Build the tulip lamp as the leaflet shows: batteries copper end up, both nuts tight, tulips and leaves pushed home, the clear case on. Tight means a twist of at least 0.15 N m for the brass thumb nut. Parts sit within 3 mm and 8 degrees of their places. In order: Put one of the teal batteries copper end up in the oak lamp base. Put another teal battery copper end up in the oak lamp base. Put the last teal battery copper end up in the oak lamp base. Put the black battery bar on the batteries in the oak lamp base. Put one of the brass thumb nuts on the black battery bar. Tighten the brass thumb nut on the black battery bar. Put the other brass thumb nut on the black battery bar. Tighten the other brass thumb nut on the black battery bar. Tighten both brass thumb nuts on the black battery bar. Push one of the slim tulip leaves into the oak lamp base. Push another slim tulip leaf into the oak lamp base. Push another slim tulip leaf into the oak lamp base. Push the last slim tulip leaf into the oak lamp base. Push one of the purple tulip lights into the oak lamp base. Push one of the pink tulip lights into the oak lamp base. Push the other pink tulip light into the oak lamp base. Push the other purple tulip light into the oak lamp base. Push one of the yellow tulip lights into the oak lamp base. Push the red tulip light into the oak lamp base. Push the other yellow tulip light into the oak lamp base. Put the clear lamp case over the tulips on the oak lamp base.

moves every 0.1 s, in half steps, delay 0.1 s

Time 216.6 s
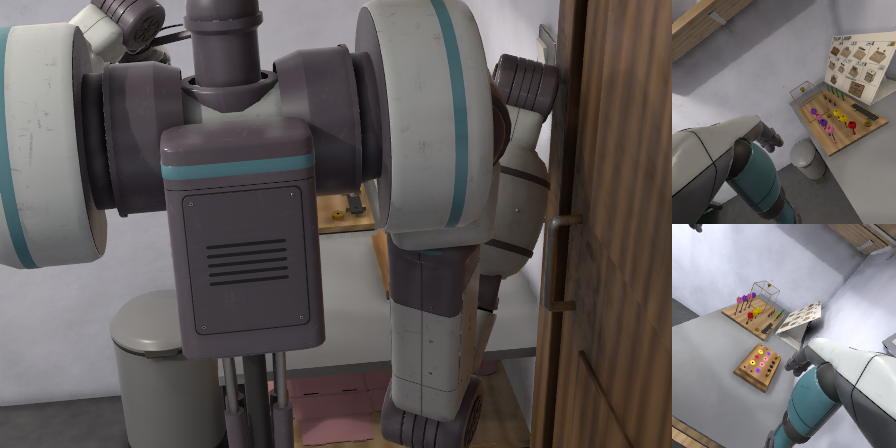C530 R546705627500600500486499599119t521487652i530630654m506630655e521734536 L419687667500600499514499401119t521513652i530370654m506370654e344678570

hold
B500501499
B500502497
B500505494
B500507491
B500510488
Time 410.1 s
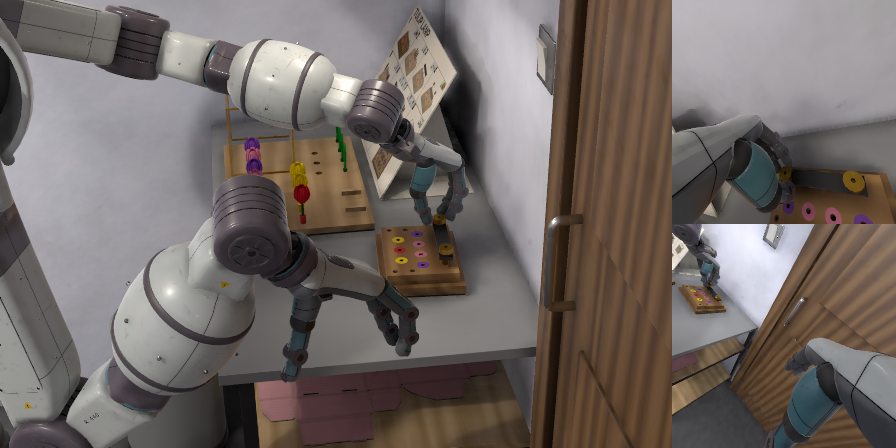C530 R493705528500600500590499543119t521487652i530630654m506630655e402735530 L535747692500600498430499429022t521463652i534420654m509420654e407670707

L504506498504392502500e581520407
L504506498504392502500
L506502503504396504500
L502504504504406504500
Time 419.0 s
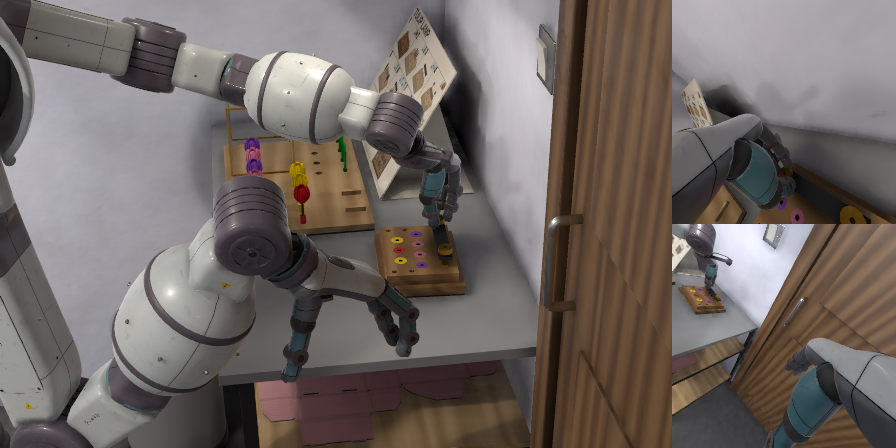C530 R494705528500600501590499543119t521487652i530630654m506630655e402735530 L535748692499600501430501429012t524458652i533425654m508427653e406669708

L496500502496590500500t499475490
L498500502496578500500t499476491i497518493m500511495e481462536
L500500502496568500500t498478492i497516494m500511495
L500500502496562500500t499479493m500510496
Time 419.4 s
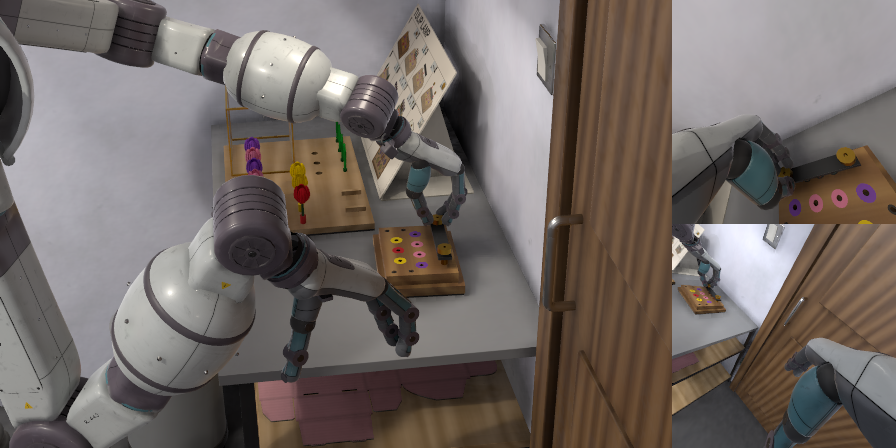C530 R494705528500600501590499543119t521487652i530630654m506630655e402735530 L535749693499600501401500483012t523458652i534425654m508426653e402661716

L500500502498556500500t499480493i498515495
L500500502498554498500t499481493i498514495m500509496
L500500502498552498500
L500500502498552500500t499482494i497512496
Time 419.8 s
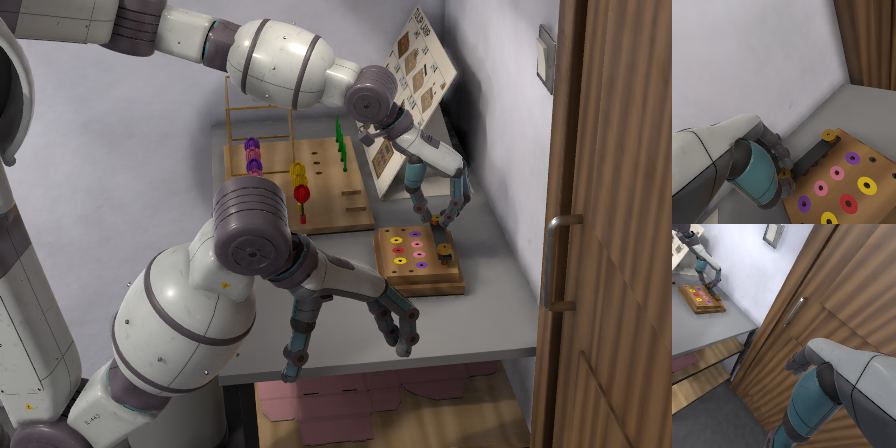C530 R494705528500600501590499543119t521487652i530630654m506630655e403735530 L535749693500600501403500524012t523458652i535426654m508426653e403660716

L500500504500554500500
L502500502500558500500
L502500504500562502500
L502500504500564502500t498482494
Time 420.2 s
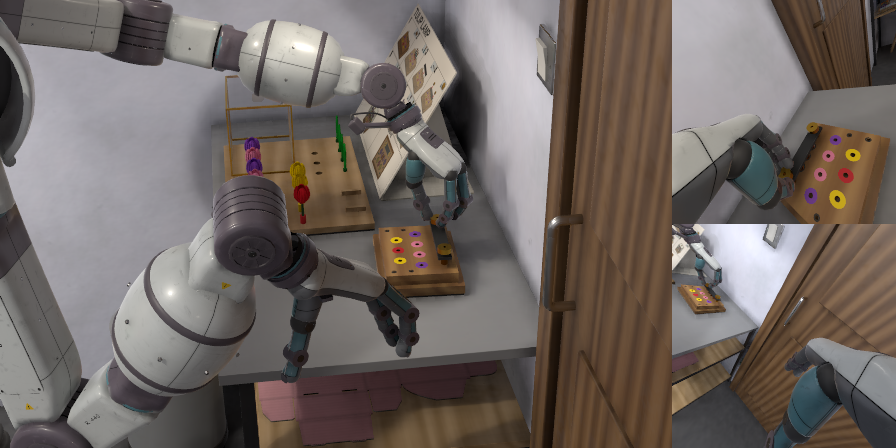C530 R494705527500600500590499543119t521487652i530630654m506630655e403735530 L535748693501600500420500560012t522459652i534426654m508426653e409664709

L504500502500562500500
L504502500500560500500
L504500498502552502500
L504500498502530502500
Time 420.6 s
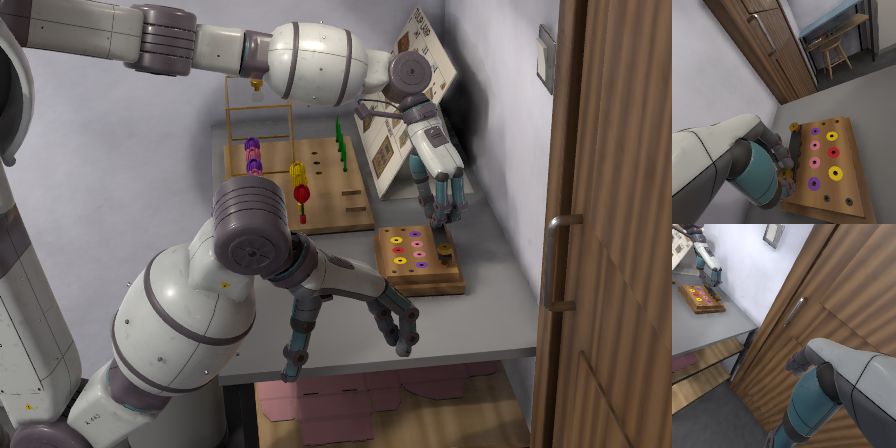C530 R493705528501600500590499543119t521487652i530630654m506630655e403735530 L535748693501600499454501589012t522459652i534426654m509426653e424663694

L502500498
hold
L500500500m500508497
Lt499490497i499507498m500505498
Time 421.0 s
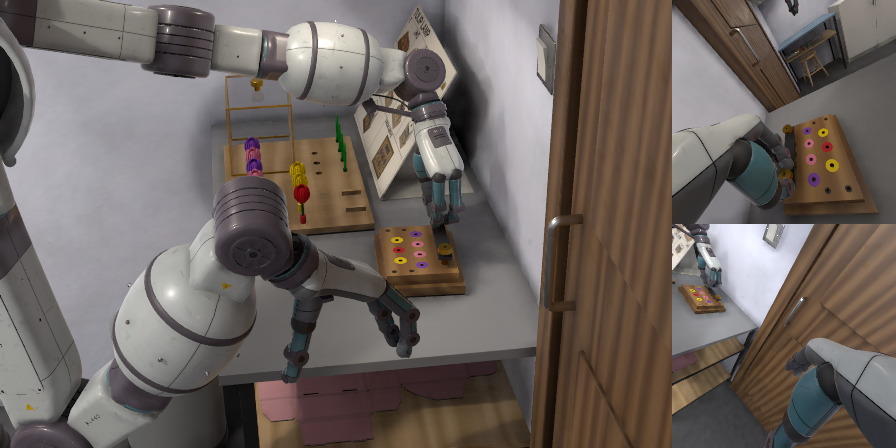C530 R494705528500600501590499543119t521487652i530630654m506630655e403735530 L535748693501600500461501592012t522459652i534426654m509426653e427662691

L500500500500498502500t500498500i500502500m500501500
L500498500500492500500t500501500i500499500m500500499
L500496500500486500500m500499500
L500496502500474500500t500500499i499499500
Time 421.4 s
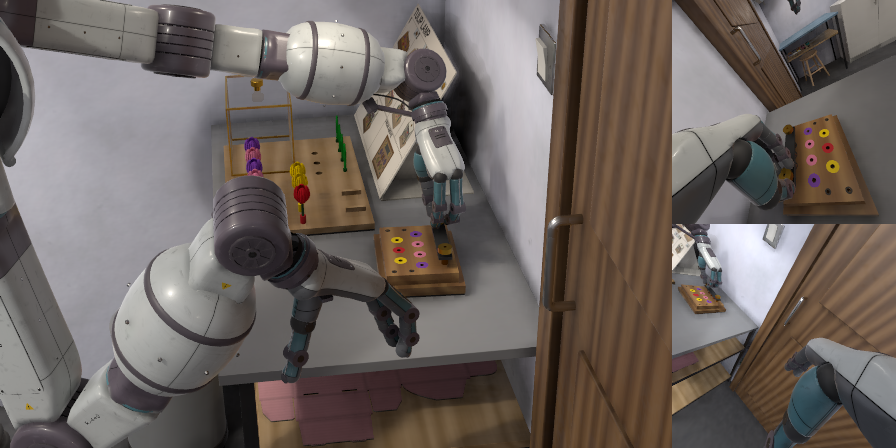C530 R494705527500600501590499543119t521487652i530630654m506630655e403735530 L535748693500600500458500591016t522461653i534425655m509425653e424663694

L500494502500452500500i500499500m500499500
L496496504500434500500t500502500i500497500m500497500e414508583
L496496502498430498500i500498499
L496498500498432496500t500502500i499499499
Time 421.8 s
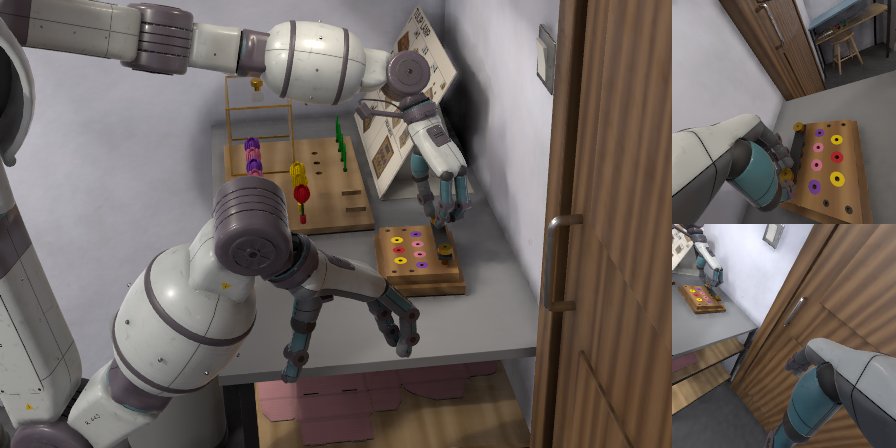C530 R494705528500600501590499543119t521487652i530630654m506630655e403735530 L535747693498600501428498569020t522462652i534422655m509423653e410664708

L496504498498438496500t501500500e452486548
L498502496498442498500t500500501i500498500
L500498498498446498500t500500501e474490526
L498500498498446498500m500499500
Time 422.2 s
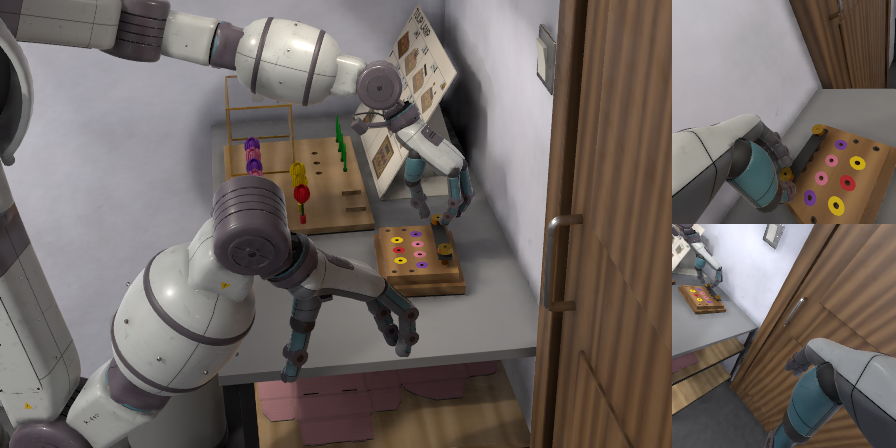C530 R494705528500600501590499543119t521487652i530630654m506630655e402735530 L535747693499600500405499531022t522463653i534421654m509422653e403661715

L496504498500448500500m500499501
L498496500500446500500t500501500m500498501
L498500498500440500500
L498504498502436500500
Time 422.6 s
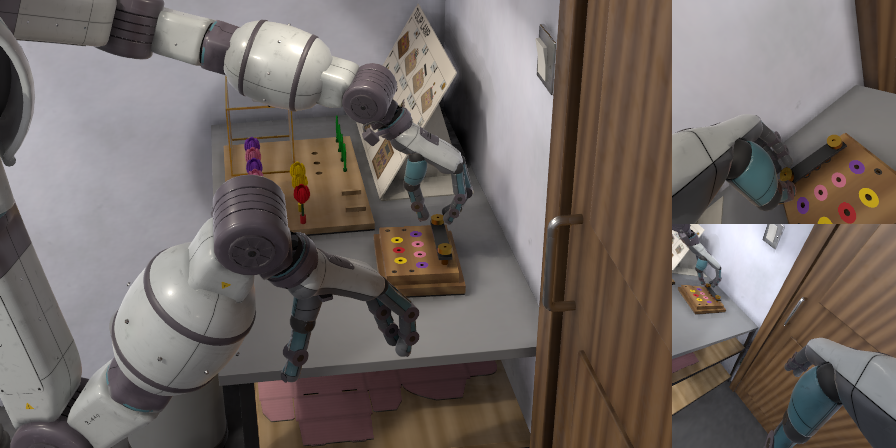C530 R494705528500600501590499543119t521487652i530630654m506630655e403735530 L534747693499600499400499492024t522464653i534420654m509420654e401662716

L500500498502432500500e512524479
L500502498502418500500
L504500496502404500500e545528446
L504504496502396502500
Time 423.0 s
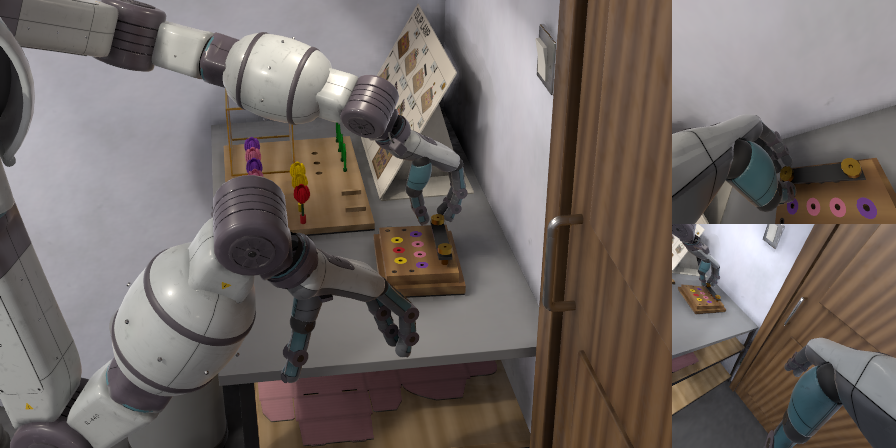C530 R493705528500600500590499543119t521487652i530630654m506630655e403735530 L534747692501600498419499442025t522465653i534420654m509419654e405668710

L506504499504394502500e576522412
L504508498504392504500
L504506498504392504500
L502504500502402504500e586496387
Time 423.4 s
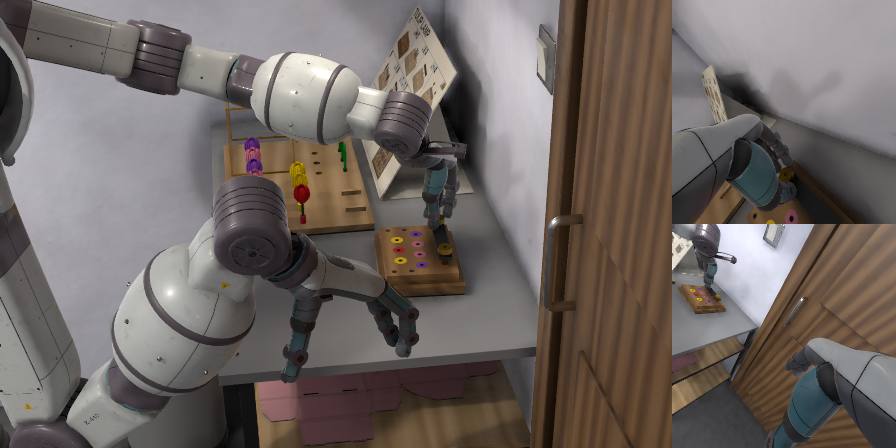C530 R494705528500600500590499543119t521487652i530630654m506630655e402735530 L535748693502600498482498402025t522465653i534419654m509419654e421673690

L500504502504418504500
L498500504504450504500
hold
hold
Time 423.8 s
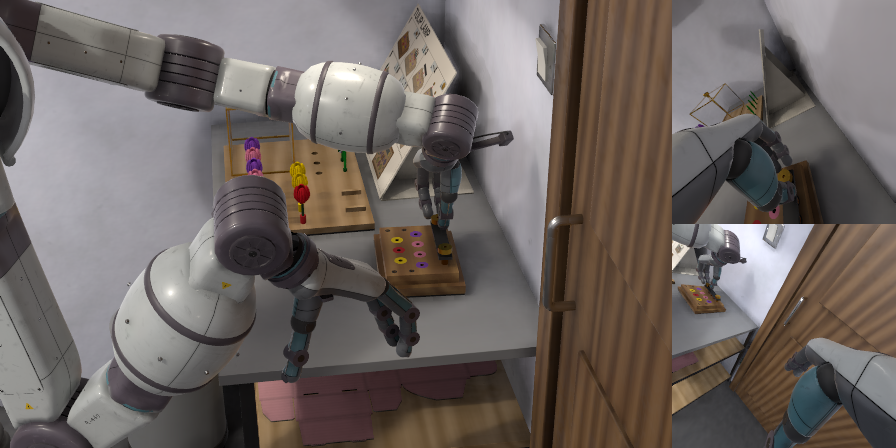C530 R494705527500600500590499543119t521487652i530630654m506630655e402735530 L536748693501600499530499405025t522465653i534420654m509419654e431671677

hold
L498500498500502500500t500499500m500502500
L496500496500506500500i499504500m500505500
L496500498500508500500
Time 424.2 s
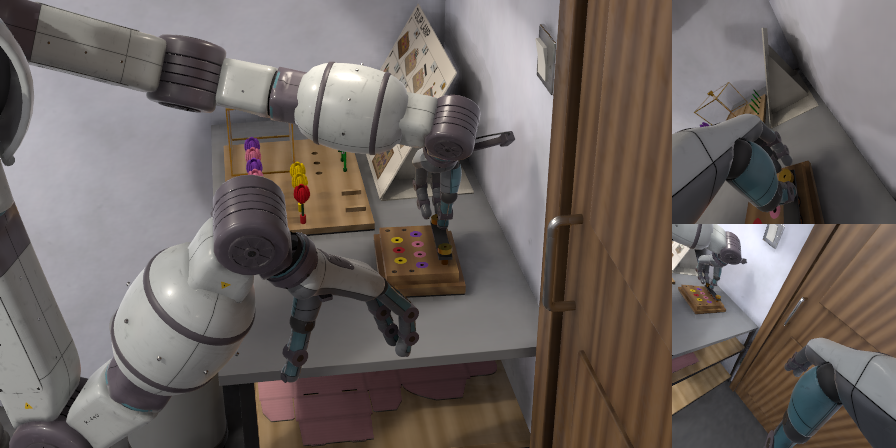C530 R494705528500600501590499543119t521487652i530630654m506630655e402735530 L535748693501600500529500404024t522465653i534420654m509420654e430671678

L498500500500510500500i500504500m500505500
L500500500500526500500i500504500
L500500496500548500500t500493499i500502500m500502499
L498500496500578500500t501480494i499507497m500507496e438502589
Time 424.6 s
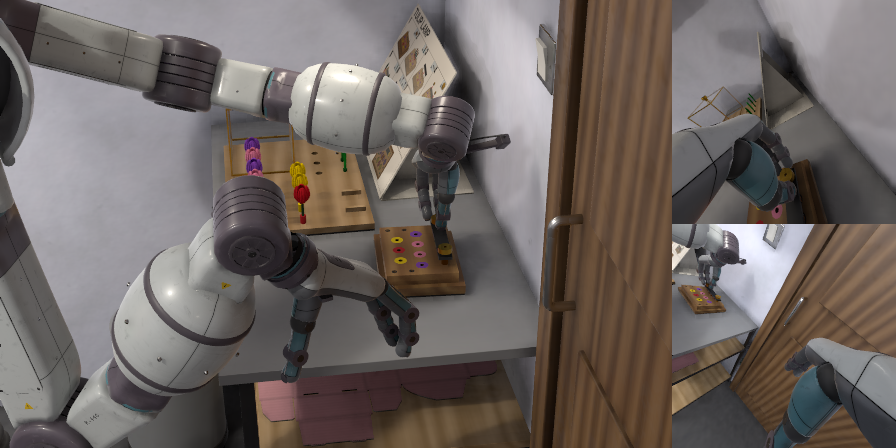C530 R494705528500600501590499543119t521487652i530630654m506630655e402735530 L535748692500600500515500401019t522464654i534424655m509425655e425673684

L494500495500602500500t503470489i498513495m499512494
L492500497498614500500t503471489i497515494m499514493e412486613
L494498499496614500500i497517494e415478601
L496498500496608498500i497518494m500512495
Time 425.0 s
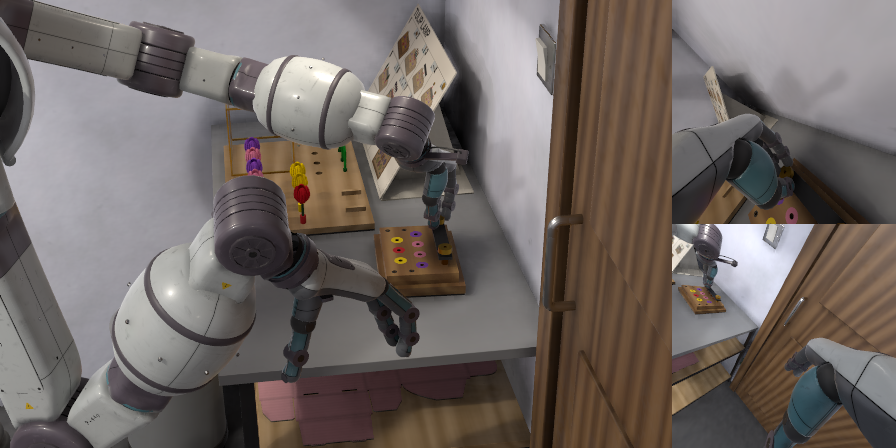C530 R494705528500600501590499543119t521487652i530630654m506630655e403735530 L534749692499600501445501416012t522457652i534422654m508428653e409670705

L498498500496602498500e446460569
L498498500496590498500t502476491
L500498500496578500500t502478491m500511495e483460535
L502500500496568500500t502479493i496516495m500510496
